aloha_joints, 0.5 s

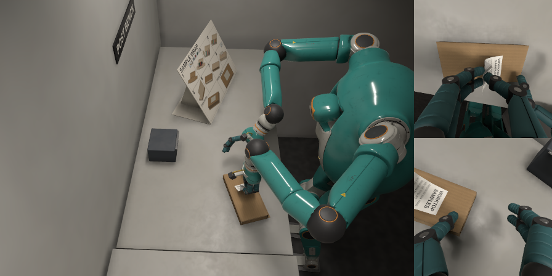R joints 88 24 -87 104 -138 65 -29, 445 123 68, 50 34 -80, 73 -67 17, 90, tips 0 -54 146, 12 52 147, -12 53 147. L joints 61 76 -57 120 -95 79 -8, 387 259 88, 4 -10 -99, 42 -90 10, 0, tips 0 9 146, 12 -5 147, -12 -5 147. Torso joints 485. Base. Camera 421 989 1141, 11 -66 -74, -99 -17 1
[1.061, 1.329, -0.996, 2.096, -1.651, 1.383, -0.138, 0.00, 0.000, 0.009, 0.146, 0.012, -0.005, 0.147, -0.012, -0.005, 0.147, 1.532, 0.413, -1.514, 1.810, -2.409, 1.132, -0.508, 0.71, 0.000, -0.054, 0.146, 0.012, 0.052, 0.147, -0.012, 0.053, 0.147, 0.485, 0.000, 0.000, 0.000]

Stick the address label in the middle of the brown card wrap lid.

[1.073, 1.317, -1.003, 2.090, -1.654, 1.405, -0.130, 0.00, 0.000, 0.005, 0.145, 0.012, -0.002, 0.146, -0.012, -0.004, 0.147, 1.532, 0.408, -1.514, 1.805, -2.409, 1.132, -0.507, 0.72, 0.000, -0.054, 0.146, 0.012, 0.053, 0.147, -0.012, 0.053, 0.147, 0.485, 0.000, 0.000, 0.000]
